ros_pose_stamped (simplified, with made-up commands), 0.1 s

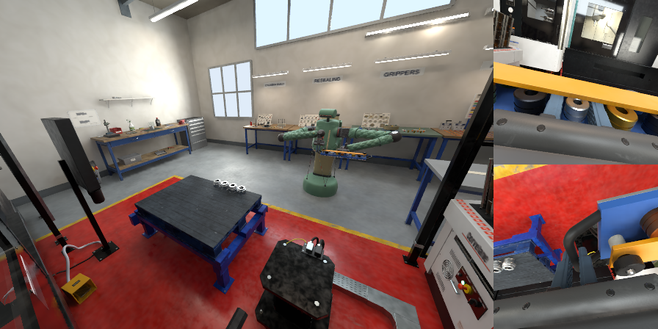R 737 13 912, 50 0 -87, -1 100 0, 12. L 737 263 915, 100 0 8, 0 -100 -1, 31. Base. Camera 2668 290 1537, -78 -50 -39, -52 85 -5
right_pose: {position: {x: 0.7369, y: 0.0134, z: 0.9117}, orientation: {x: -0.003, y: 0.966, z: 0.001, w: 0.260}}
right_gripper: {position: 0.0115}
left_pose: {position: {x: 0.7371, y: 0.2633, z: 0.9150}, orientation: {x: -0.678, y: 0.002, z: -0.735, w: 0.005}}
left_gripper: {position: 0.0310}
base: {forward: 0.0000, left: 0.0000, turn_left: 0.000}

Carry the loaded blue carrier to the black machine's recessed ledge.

right_pose: {position: {x: 0.7362, y: 0.0131, z: 0.9128}, orientation: {x: 0.001, y: 0.966, z: -0.001, w: 0.259}}
right_gripper: {position: 0.0003}
left_pose: {position: {x: 0.7366, y: 0.2634, z: 0.9216}, orientation: {x: -0.673, y: 0.007, z: -0.739, w: 0.009}}
left_gripper: {position: 0.0309}
base: {forward: 0.0227, left: -0.0477, turn_left: -0.001}
